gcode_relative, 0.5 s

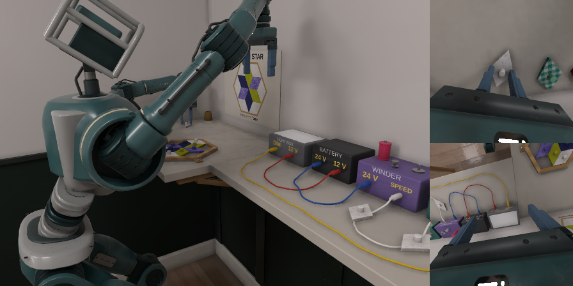R 488 -110 298, 0 0 -100, 0 100 0, 110. L 515 510 22, 0 0 -100, -90 43 0, 32. Base. Camera -94 -894 373, 46 84 -29, 87 -49 -3

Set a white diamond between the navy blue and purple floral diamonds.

T2 G91 G1 X0.0 Y0.0 Z0.0 A0.0 B0.0 C0.0 S21.5
